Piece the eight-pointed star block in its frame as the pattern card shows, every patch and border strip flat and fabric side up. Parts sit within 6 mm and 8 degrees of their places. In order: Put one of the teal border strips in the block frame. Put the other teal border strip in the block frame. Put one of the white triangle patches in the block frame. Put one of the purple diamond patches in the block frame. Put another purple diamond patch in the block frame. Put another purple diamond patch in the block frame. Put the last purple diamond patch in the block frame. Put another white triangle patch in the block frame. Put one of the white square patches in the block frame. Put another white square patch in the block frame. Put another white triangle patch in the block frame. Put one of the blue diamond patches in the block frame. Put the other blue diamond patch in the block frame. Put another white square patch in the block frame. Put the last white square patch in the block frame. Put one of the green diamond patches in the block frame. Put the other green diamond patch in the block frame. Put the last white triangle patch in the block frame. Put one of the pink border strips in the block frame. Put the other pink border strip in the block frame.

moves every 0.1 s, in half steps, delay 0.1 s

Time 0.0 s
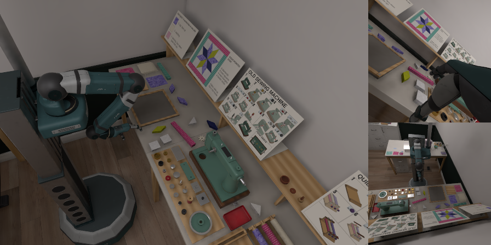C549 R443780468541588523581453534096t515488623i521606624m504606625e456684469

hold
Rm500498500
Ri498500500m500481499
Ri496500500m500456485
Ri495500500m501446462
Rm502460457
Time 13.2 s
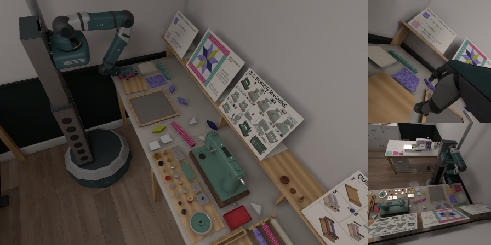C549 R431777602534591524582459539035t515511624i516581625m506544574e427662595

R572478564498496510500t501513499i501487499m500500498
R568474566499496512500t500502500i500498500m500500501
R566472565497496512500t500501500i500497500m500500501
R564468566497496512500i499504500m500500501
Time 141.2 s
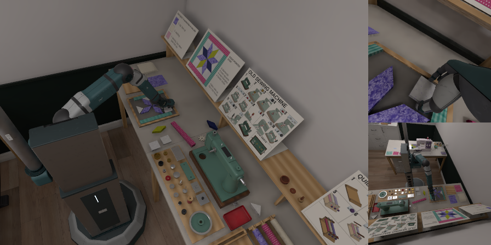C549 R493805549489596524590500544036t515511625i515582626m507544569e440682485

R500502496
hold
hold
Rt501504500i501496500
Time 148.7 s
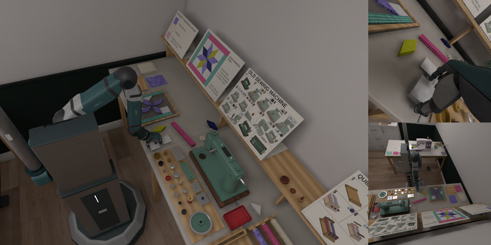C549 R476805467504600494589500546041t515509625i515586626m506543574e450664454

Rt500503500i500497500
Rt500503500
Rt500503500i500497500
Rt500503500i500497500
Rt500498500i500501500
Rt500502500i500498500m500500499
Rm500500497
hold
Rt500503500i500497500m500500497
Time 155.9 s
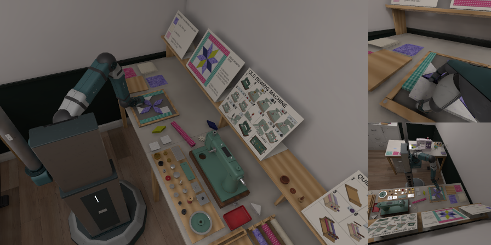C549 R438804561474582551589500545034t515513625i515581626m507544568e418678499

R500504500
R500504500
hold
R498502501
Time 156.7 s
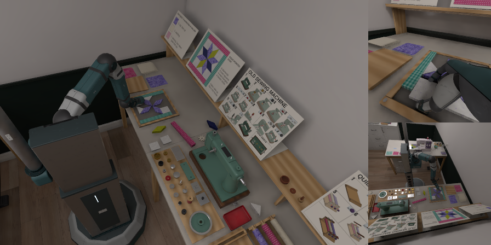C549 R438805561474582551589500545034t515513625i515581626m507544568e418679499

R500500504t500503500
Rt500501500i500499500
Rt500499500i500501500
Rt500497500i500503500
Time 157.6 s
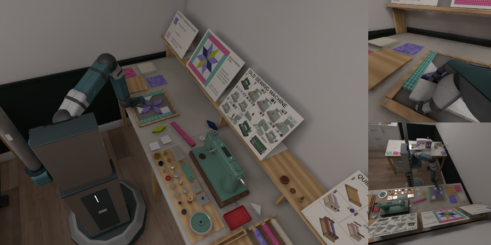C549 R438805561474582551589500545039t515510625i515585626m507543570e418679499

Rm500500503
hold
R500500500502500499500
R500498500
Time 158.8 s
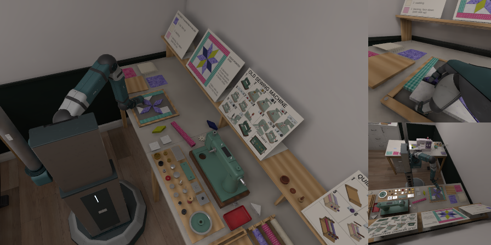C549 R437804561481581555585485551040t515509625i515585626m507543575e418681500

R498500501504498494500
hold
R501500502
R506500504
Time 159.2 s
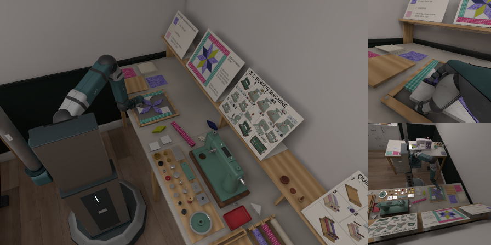C549 R437804562482581556584482552040t515509625i515585626m507543575e418682501

R509500505
R508500503
R508500503500502500500
R509500505
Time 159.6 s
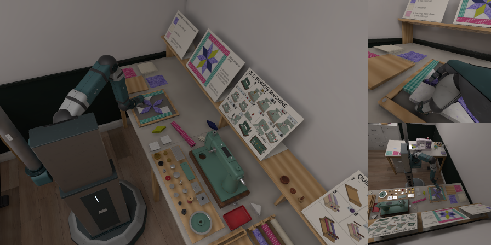C549 R439804562482581556584483551040t515509625i515585626m507543575e418682500

R509500505t500499499
R509500505
R508500503
R508500503500502500500
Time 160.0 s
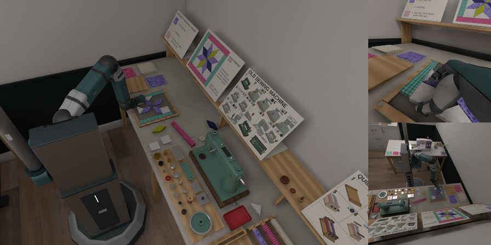C549 R441804564483581557584482551041t515508624i515585626m507543575e419682500

R507500501t500501501
R505500502
hold
R503500501
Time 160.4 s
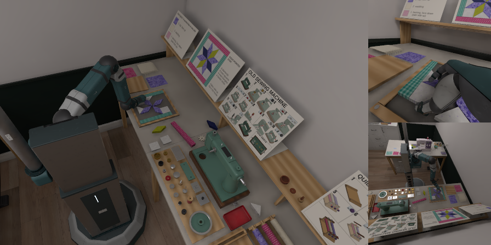C549 R442804564483581557585483550040t516509625i515585626m507543575e419682500

hold
hold
hold
R497482497
R496462495t499500499
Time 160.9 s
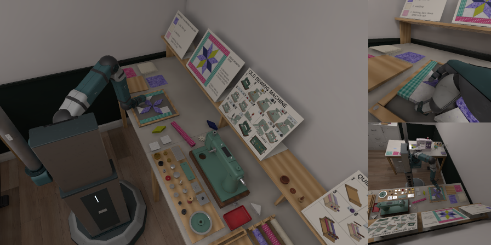C549 R442804564483581557585483550040t516509625i515585626m507543575e419681500

R498438490
R507428482497502499500
R526442460494506501500
R542468438491510500500t500505501i500496500
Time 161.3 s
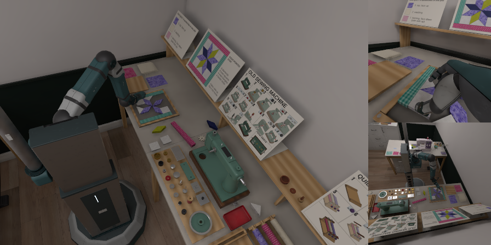C549 R443791561484581556585483549040t515509624i515585626m507543575e418669494

R555486426489512500500
R557492422489514500500t500505500
R559492421487514501500t500503500i500495500
R561490421487516501500t500503500
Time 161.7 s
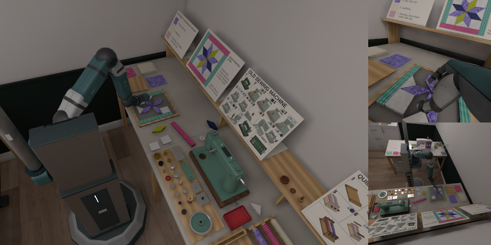C549 R454788545489585551590486542033t515514624i515581626m507543575e424662486

R563490420487516501500t500501500i500498500
R560492419489516500500t501504499i501496499m500500498
R561490421489516500500t500501500m500500499
R562492418488516503500t500501500i500499500m499500500
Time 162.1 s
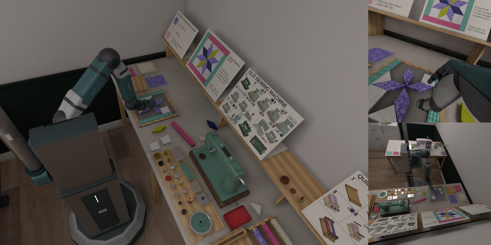C549 R466786529494589545594490533027t515517624i515575625m507543574e430657476

R565492419488516503500i500502500m500500501
R564494417488516503500
R564494417488516503500i500501500
R562496418489516505500
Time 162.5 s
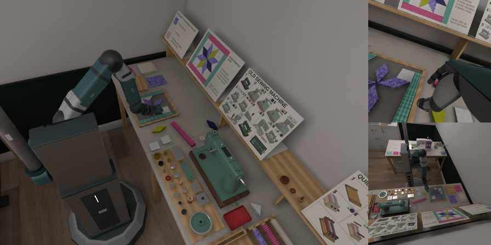C549 R478785512497592538597494522027t515517624i516576625m506543574e435654467

R559494421491516504500
R554494428491514504500
R541494445493512503500
R529496461495508502500
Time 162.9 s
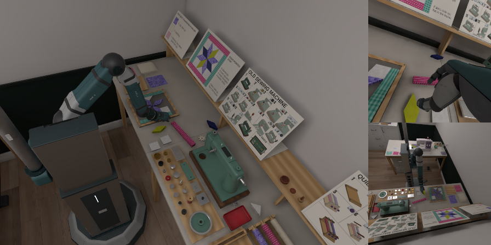C549 R490784497497594533599499512027t515517624i515577625m507543574e438652458

R516498478
R507500490498502501500
R503500497
hold
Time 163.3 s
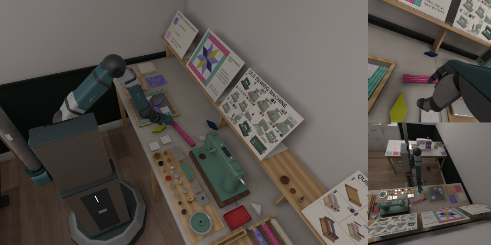C549 R492783493497595531600500509027t515517624i515577625m507543574e439652457

hold
hold
B498500501
B494500501
B488500500
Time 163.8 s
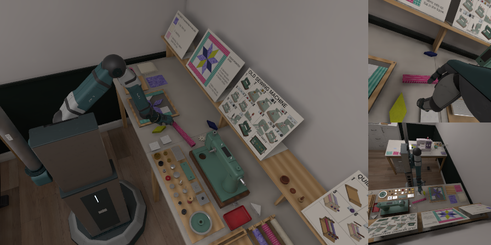C549 R493783493497595531600500509027t515517624i515577625m507543574e439652456

B481500500
B475500500
B468500501
B462500501
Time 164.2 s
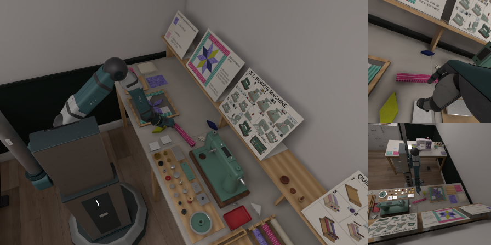C549 R497783485497595531600500509027t515517624i515577625m507543574e444652447

B456500501
B451500500
B446500500
B442500500
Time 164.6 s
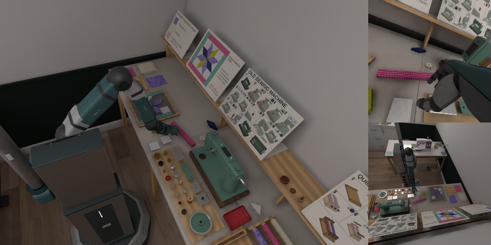C549 R505783468497595531600500509027t515517624i515577625m507543574e452652429

B437500500
B433500500
B430500500
B429500500
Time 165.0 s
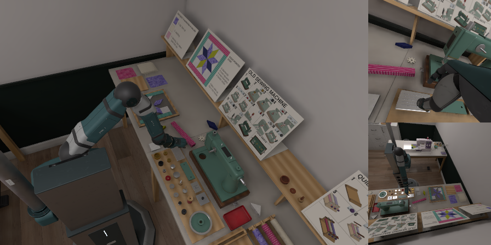C549 R516783444497595531600500509027t515517624i515577625m507543574e464652405

B426500500
B424500500
B423500500
B424500501
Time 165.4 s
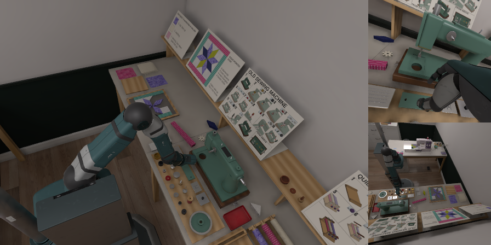C549 R530783416497595531600500509027t515517624i515577625m507543574e478652376

B425500501
B425500500
B426500500
B428500500
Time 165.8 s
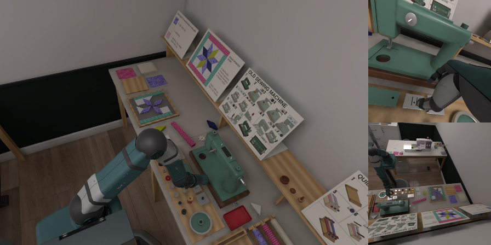C549 R544783388497595531600500509027t515517624i515577625m507543574e492652348

B431500500
B435500500
B439500500
B443500500
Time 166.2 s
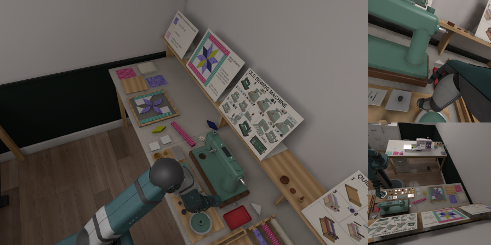C549 R556783363497595531600500509027t515517624i515577625m507543574e504652324

B447500500
B452500500
B458500500
B464500500
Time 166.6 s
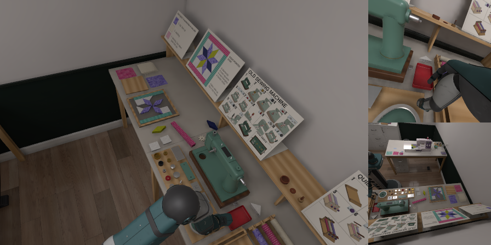C549 R566783343497595531600500509027t515517624i515577625m507543574e513652305

B470500500
B476500500
B483500500
B490500500
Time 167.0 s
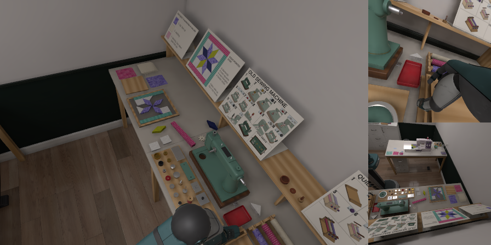C549 R571783333497595531600500509027t515517624i515577625m507543574e517652296

hold
hold
R501500502
R512506508
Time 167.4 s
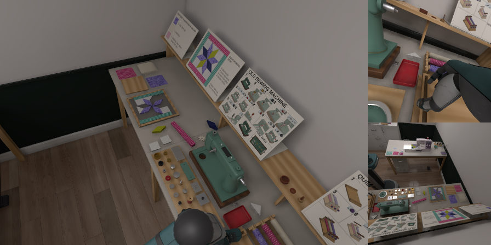C549 R571783331497595531600500509027t515517624i515577625m507543574e518652295

R529510516
R549516531
R563518540
R572520545
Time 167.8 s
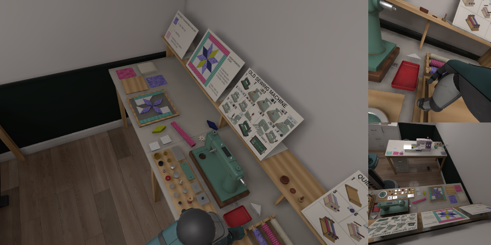C549 R579786336497595531600500509027t515517624i515577625m507543574e522657297

R575518546502500499500
R576520548
R576520548
R576520549
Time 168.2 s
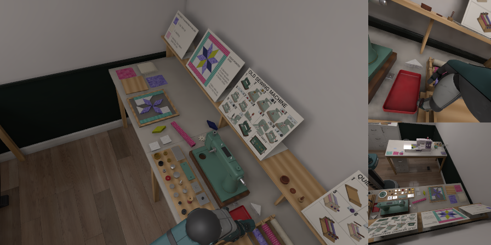C549 R594790346496595532600501510027t515517624i515577625m507543574e527668301

R576518549501498497500
R576520548
R573522546
R569522546
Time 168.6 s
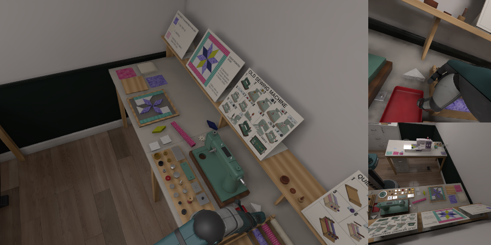C549 R610794356496595532599500511027t515517624i515577625m507543574e533682305

R561522543
R546518534
R529512522502500499500
R514506511
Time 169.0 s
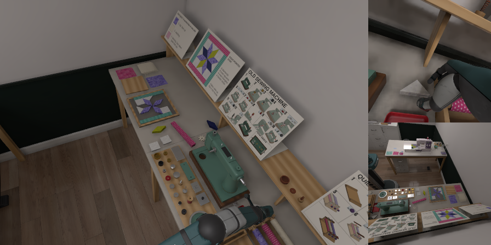C549 R621799365496595532599501511027t515517624i515577625m507543574e535696307

hold
hold
R502498499
hold
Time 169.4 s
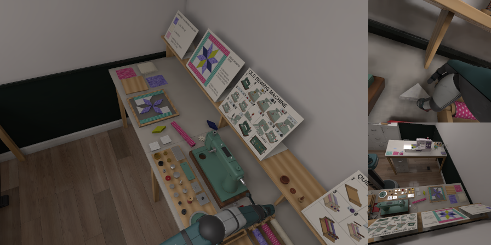C549 R622799365496594533599500511027t515517624i515577625m507543574e535697307

hold
R497504503500498500500
R497506508
R498510514500498500500
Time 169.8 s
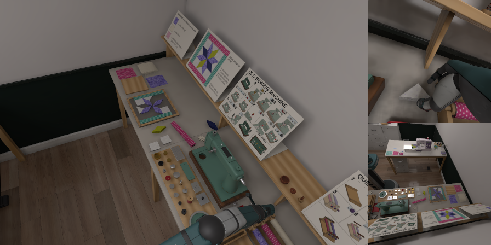C549 R622800366496595532599500512027t515517624i515577625m507543574e535698308

R497514519500498500500
R498518514500498500500
R498520505
R498518501
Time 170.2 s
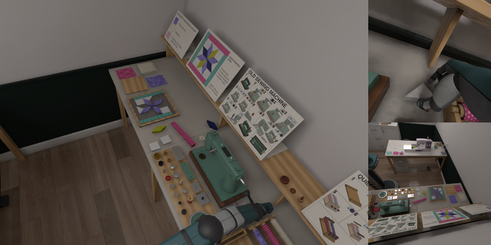C549 R622803369496595532599500513027t515517624i515577625m507543574e535702309

R498514501
hold
R500502500
hold
